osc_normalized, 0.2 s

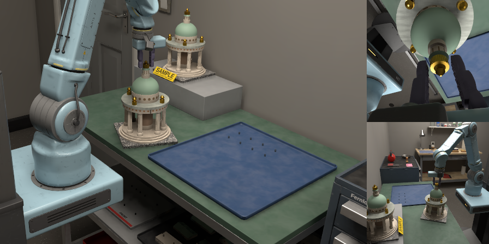R 449 176 263, 0 -1 -100, 98 -17 0, 29. Camera -429 -1001 729, 61 67 -42, 75 -66 5

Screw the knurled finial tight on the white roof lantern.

[0.002, -0.027, 0.001, -0.001, 0.000, 0.618, 0.20]
